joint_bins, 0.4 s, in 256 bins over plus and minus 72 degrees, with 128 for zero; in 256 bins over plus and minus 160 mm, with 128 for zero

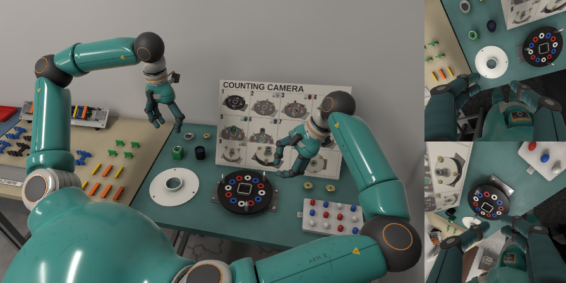R joints 110 74 -56 90 -55 95 -8, 503 -176 172, -20 45 -87, -58 -77 -27, 18, tips 0 -18 145, 12 17 147, -12 17 147. L joints 153 71 -86 107 -53 99 -20, 416 141 262, 0 0 -100, 0 -100 0, 52, tips 0 35 146, 12 -34 147, -12 -34 147. Torso joints 360. Base. Camera -59 -406 789, 59 48 -65, 57 -82 -9

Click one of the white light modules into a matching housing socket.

139 138 109 130 110 130 131 37 128 128 128 128 128 128 128 128 128 129 128 128 127 128 129 128 105 128 128 128 128 128 128 128 128 128 126 128 128 128
